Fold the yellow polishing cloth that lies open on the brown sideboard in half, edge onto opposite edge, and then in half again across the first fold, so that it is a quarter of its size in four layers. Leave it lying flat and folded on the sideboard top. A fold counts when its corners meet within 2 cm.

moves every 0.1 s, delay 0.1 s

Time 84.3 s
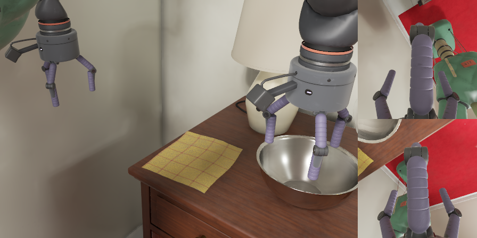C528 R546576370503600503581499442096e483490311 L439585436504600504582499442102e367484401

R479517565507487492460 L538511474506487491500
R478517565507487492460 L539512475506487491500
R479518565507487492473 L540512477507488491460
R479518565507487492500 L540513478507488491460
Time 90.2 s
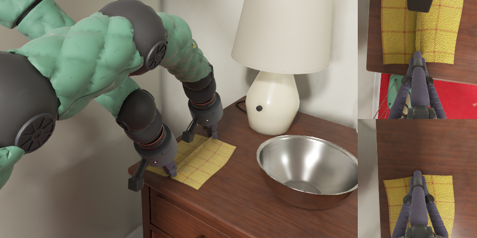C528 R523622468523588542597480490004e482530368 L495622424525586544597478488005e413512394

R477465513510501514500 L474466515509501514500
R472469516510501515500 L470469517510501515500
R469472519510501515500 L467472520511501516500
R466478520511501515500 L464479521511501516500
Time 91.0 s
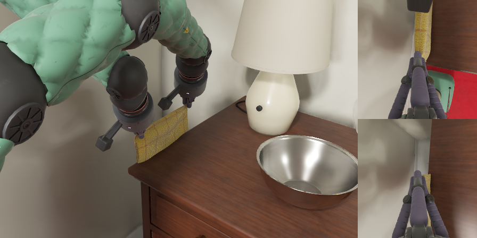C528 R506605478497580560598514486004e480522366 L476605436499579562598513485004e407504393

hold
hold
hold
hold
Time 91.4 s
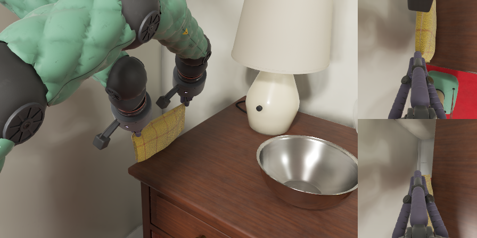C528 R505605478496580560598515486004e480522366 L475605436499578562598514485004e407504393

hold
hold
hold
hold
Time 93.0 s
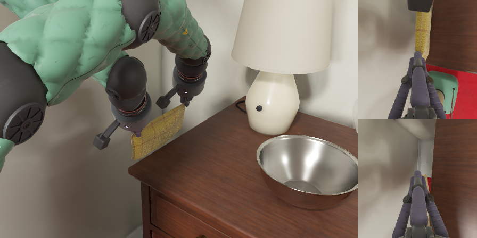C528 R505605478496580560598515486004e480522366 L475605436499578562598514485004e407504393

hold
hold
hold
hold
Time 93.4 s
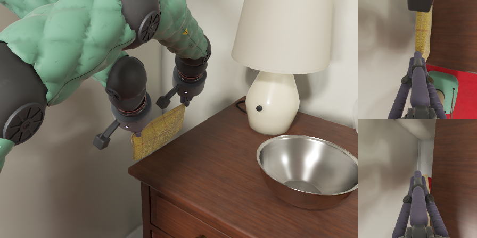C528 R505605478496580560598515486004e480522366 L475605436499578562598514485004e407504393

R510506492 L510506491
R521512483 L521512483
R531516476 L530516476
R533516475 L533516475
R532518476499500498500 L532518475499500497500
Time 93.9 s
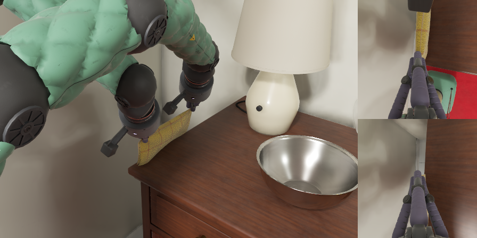C528 R513609473496580560598515486004e485524363 L483609431498578562598514485004e416509390

R530522477497500495500 L530522477497500495500
R526528480495500492500 L526528479494500492500
R522532482493500491500 L522532483493500491500
R517532486493500491500 L517532486493500491500
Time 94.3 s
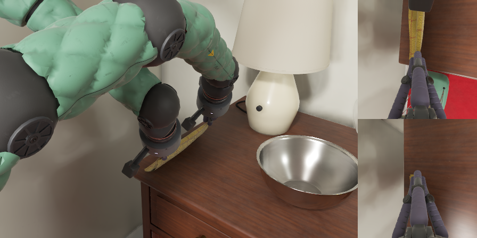C528 R523617466500582557599509486004e489528361 L493617423503581559599508485004e422516387

R513528489494500492511 L513529490494501492510
R508518493 L508519493
R504508496 L504509496
R502501498 L502502497
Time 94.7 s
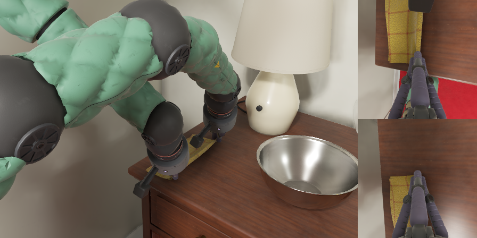C528 R528625462507585552599500486008e490531362 L498625420509583554599499484004e424520387

R501499498 L501499497500500499500
R502496497 L502496497
R503491496499501501500 L502492498499500500500
R500485494497503506500 L494487506495504502500
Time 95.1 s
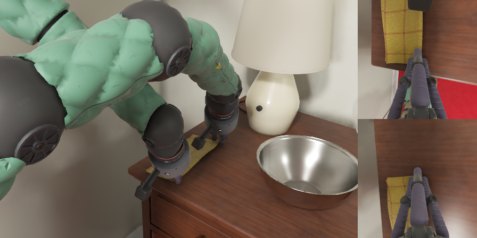C528 R529625462507585552599500486015e490531362 L499625419510583554599498484015e425520387

R495482491495506512526 L485486515490508505526
R488482488493508516500 L480487525487511506500
R484486485492508518500 L482488531485512507500
R481490482491508519500 L486491534485512507500
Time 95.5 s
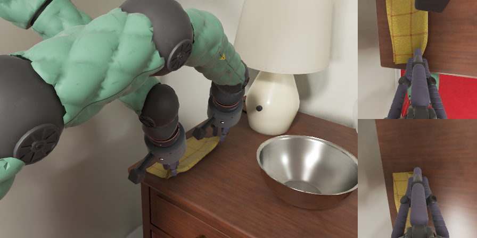C528 R527619458499589546597512479022e490528360 L495620424510590543597501475023e418513395

R481494481491508519500 L491493536485513507500
R480497480491508519500 L495496536485513507500
R479499480492508519500 L499498537485513507500
R478500480492508519500 L503500537485513508500
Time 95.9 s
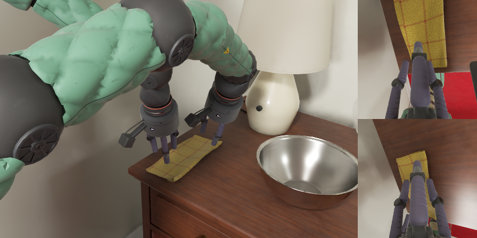C528 R521617452483591538589531467041e492527359 L492618437507597525592503461041e415514406

R478502480492508519500 L506502536485513507500
R478504481491508519500 L509505534485512507500
R479505483491508518500 L511507531487511506500
R485504489494506513500 L508506520491508504500
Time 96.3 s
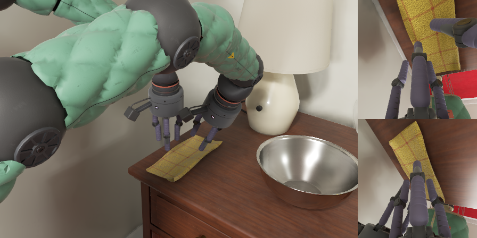C528 R515617446468589532579544456041e493527358 L494618448502600508586503449041e419522413

R492502494497503507500
L500501502499502501500
hold
hold
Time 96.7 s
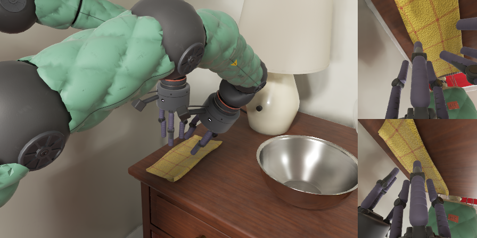C528 R511618443459587529571550450041e494529358 L496619453498600500582502442041e423531416

hold
R499502499 L499502499
R499509499 L500509498
R499517498 L501516497
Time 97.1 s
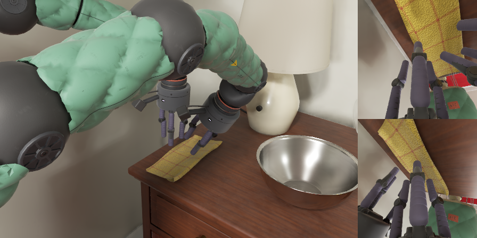C528 R511618443459587529571550450041e494529358 L496620454498600500582502442041e423531416

R500521499 L502520497
R500519499 L502519497
R500514499 L501515498
R499511499 L499512499500500499500
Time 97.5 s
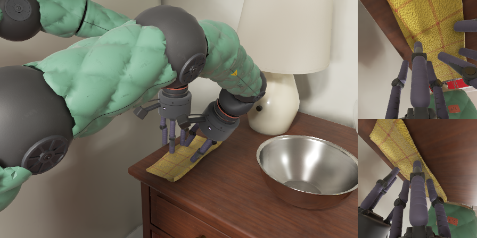C528 R511624443459587529571550450041e495533359 L497626453498600500582502442041e425535416

R499510499 L499510499
L498510499
R498508499
R498508499500500501491 L499509499500500501491
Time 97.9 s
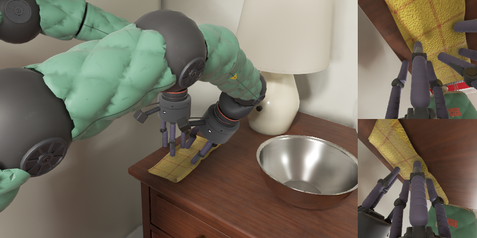C528 R512625443460587529571550450041e495534359 L497627453499600500582501442041e425535416

L499509498
R499507498500500500483 L500508497500500501483
L500508497
R499507497499499500479 L500508496500500501489
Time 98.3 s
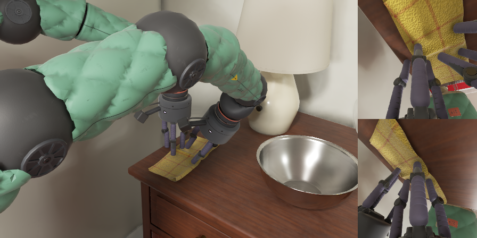C528 R512625443459586530571550450030e495534359 L498627453499600500582501443024e425536416

R499506497 L500508496
R499505498499500500492 L500507496500500501491
R499506497 L501507495
R499506498500500500500 L501507496500500501495
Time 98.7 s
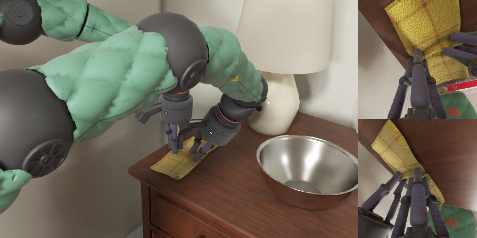C528 R512626442459587529571550450007e496534359 L499627452499600500582501443008e426536416

R499506497500500500495 L501508495
R499507497
L500508496
hold
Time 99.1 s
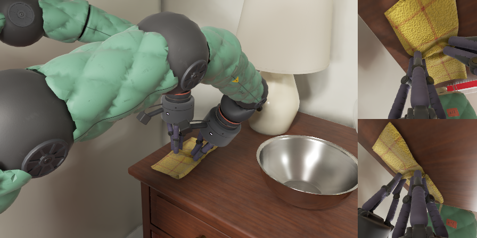C528 R512626442459586530571550450005e496534358 L499627451499600501582501443006e426537415

hold
R499498498 L499499497
R499489498 L499490497
R498478499 L499479497
R498468499 L498469498
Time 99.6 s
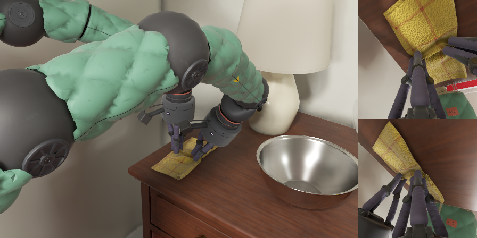C528 R513625442459587529571550450005e495532357 L499626451498600500582502443005e426535415

R498460499 L498460499
R499457499 L499457499501500499500
R500458501504500497500 L500458501504500497500
R501464503508499494500 L501464503508500494500
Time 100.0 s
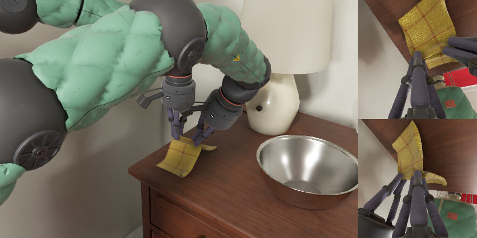C528 R512613442460587529571550450005e494526356 L499614451499600501582501443005e424529414

R502473505513499491500 L502473505513500491500
R504482506516500489500 L504482507516500489500
R506490508518500488500 L505490509518500487500
R507494509518500487500 L507494510518500487500
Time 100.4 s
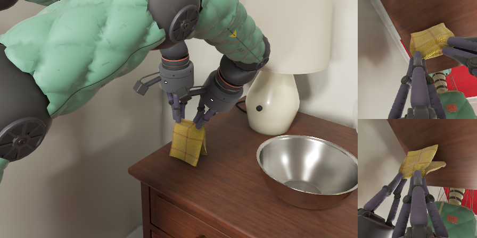C528 R513602443467585540576549457005e491516350 L500603452507599514582502443005e419518411

R508498511518500487500 L508497511518501487500
R508499512518501486500 L509499512518500487500
R509501513518501487500 L509501513518500486500
R509501512517501487500 L509501512517500487500
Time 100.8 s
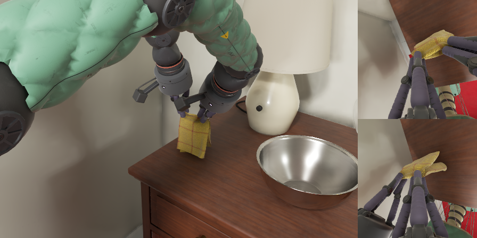C528 R516601447479579558583546468005e490512345 L503602457522591535582502443005e414513408

R506501508512500491500 L506500508512501490500
hold
L500500501
R500500500
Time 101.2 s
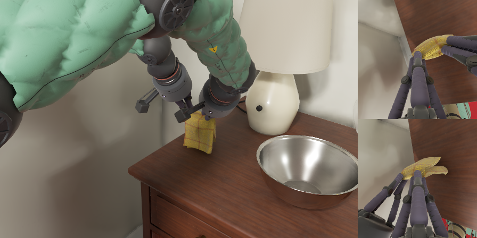C528 R519601451488570570588541474005e490512343 L506602460533581548582501443005e412513407

hold
hold
hold
hold
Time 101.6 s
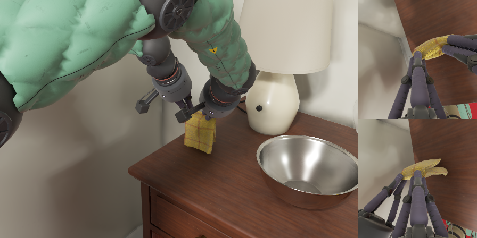C528 R519601451488570570588541474005e490512343 L506602460533581548582501443005e412513407

hold
hold
R490506488 L491507488
R482512477 L483512477
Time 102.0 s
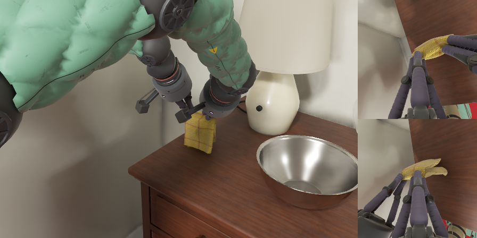C528 R518601450488570570588541474005e490512342 L505602459533581548582501443005e411513407

R475514467 L475514468
R474512465 L473512465
R474513465499500500500 L473513465499500501500
R474516466498500501500 L474516466498500502500
